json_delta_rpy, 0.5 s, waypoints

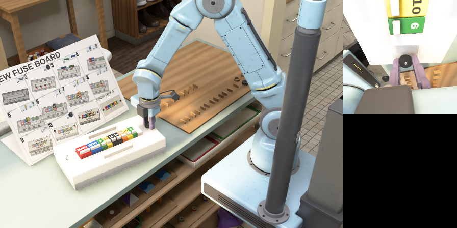R 412 200 76, 0 0 -100, 100 -6 0, 23. Base. Camera -423 960 948, 56 -58 -59, -72 -69 -1

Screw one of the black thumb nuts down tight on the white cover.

{"arm": {"position": {"x": 4.9, "y": 8.9, "z": -0.1}, "rotation": {"roll": 0.5, "pitch": -0.5, "yaw": -53.9}, "grip": 0.00}, "base": {"forward": 0.0, "left": 0.1, "turn_left": 0.0}}
